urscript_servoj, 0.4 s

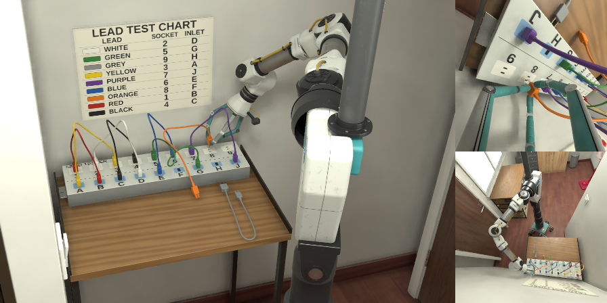R joints 74 100 -113 81 138 -28 -80, 348 -744 913, 54 9 -83, 73 44 52, 16, tips 0 -8 195, 15 4 198, -17 7 198. Torso joints 518. Base. Camera 100 1110 2116, 9 -83 -56, -99 -12 3
servoj([1.2857, 1.7420, -1.9653, 1.4179, 2.4102, -0.4953, -1.4012])
rq_move(232)
set_thumb([0.000, -0.008, 0.195])
set_index([0.015, 0.004, 0.198])
set_middle([-0.017, 0.007, 0.198])
set_torso([0.518])
set_base([0.000, 0.000, 0.0000])

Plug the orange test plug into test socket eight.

servoj([1.3763, 1.7270, -2.0789, 1.3445, 2.6200, -0.5154, -1.5607])
rq_move(254)
set_thumb([0.000, -0.006, 0.194])
set_index([-0.011, 0.002, 0.189])
set_middle([0.006, 0.001, 0.190])
